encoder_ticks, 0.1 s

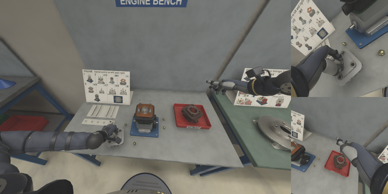R joints 93 85 -83 122 87 -57 47, 479 -290 369, 0 39 -92, 100 0 0, 0, tips 64 96 80, 23 80 105, 5 84 111, -13 78 106, -31 68 91. L joints 51 65 -102 127 3 -61 93, 384 236 53, 1 0 -100, -100 1 -1, 13, tips 15 -33 124, 24 -60 125, 6 -63 124, -10 -40 58, -21 -40 53. Torso joints 750. Base. Head 5 46. Camera 131 7 703, 70 6 -72, 8 -100 0
3107,3011,1106,3437,3040,1403,2587,0,64,96,80,23,80,105,5,84,111,-13,78,106,-31,68,91,2630,2786,886,3495,2082,1354,3108,13,15,-33,124,24,-60,125,6,-63,124,-10,-40,58,-21,-40,53,750,0,0,2048,2102,2568

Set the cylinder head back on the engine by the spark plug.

3107,3015,1106,3439,3041,1404,2585,0,63,96,80,23,80,105,5,84,111,-13,78,106,-31,68,91,2632,2795,891,3513,2077,1343,3106,0,18,-61,113,22,-47,120,6,-49,119,-10,-41,57,-21,-41,52,751,0,0,2048,2102,2568
